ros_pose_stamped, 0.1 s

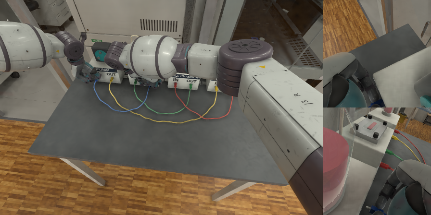R 737 139 36, 21 5 -98, -1 -100 -5, 0, tips 25 43 133, 27 70 136, 9 56 79. L 746 432 34, 17 -49 -85, -1 -87 50, 0, tips 24 -42 133, 28 -68 136, 9 -56 78. Base. Head 7 53. Camera 163 9 628, 60 7 -80, 12 -99 0
right_pose: {position: {x: 0.7369, y: 0.1394, z: 0.0363}, orientation: {x: -0.994, y: 0.006, z: -0.104, w: 0.026}}
right_gripper: {position: 0.0000}
right_thumb: {thumb_x: 0.0247, thumb_y: 0.0434, thumb_z: 0.1329}
right_index: {index_x: 0.0274, index_y: 0.0695, index_z: 0.1359}
right_middle: {middle_x: 0.0088, middle_y: 0.0557, middle_z: 0.0785}
left_pose: {position: {x: 0.7460, y: 0.4316, z: 0.0340}, orientation: {x: 0.962, y: 0.019, z: 0.085, w: 0.258}}
left_gripper: {position: 0.0000}
left_thumb: {thumb_x: 0.0237, thumb_y: -0.0421, thumb_z: 0.1332}
left_index: {index_x: 0.0278, index_y: -0.0682, index_z: 0.1355}
left_middle: {middle_x: 0.0091, middle_y: -0.0556, middle_z: 0.0783}
base: {forward: 0.0000, left: 0.0000, turn_left: 0.000}
head: {pan: 0.122, tilt: 0.925}

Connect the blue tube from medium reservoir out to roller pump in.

right_pose: {position: {x: 0.7373, y: 0.1394, z: 0.0359}, orientation: {x: -0.994, y: 0.006, z: -0.103, w: 0.026}}
right_thumb: {thumb_x: 0.0248, thumb_y: 0.0474, thumb_z: 0.1309}
right_index: {index_x: 0.0274, index_y: 0.0656, index_z: 0.1338}
right_middle: {middle_x: 0.0088, middle_y: 0.0557, middle_z: 0.0784}
left_pose: {position: {x: 0.7490, y: 0.4319, z: 0.0340}, orientation: {x: 0.962, y: 0.019, z: 0.084, w: 0.258}}
left_thumb: {thumb_x: 0.0266, thumb_y: -0.0520, thumb_z: 0.1292}
left_index: {index_x: 0.0294, index_y: -0.0593, index_z: 0.1305}
left_middle: {middle_x: 0.0090, middle_y: -0.0556, middle_z: 0.0782}
base: {forward: 0.0000, left: -0.0001, turn_left: 0.000}
